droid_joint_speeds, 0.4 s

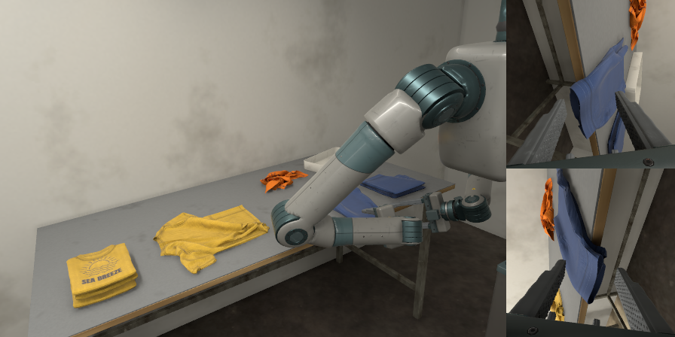R joints 39 29 -127 123 -52 -92 21, 373 -45 24, 86 36 -35, -38 -1 -93, 70. L joints 33 37 -116 128 -52 -87 16, 377 80 36, 87 -31 -39, 41 1 91, 70. Torso joints 810. Base. Camera -430 899 665, 85 -40 -34, -45 -89 -8

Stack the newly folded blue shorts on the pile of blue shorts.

[0.00, 0.00, 0.00, 0.00, 0.00, 0.00, 0.00, 0.45, -0.03, -0.03, -0.05, -0.09, -0.10, -0.01, 0.06, 0.45, 0.001, 0.000, 0.000, 0.000]
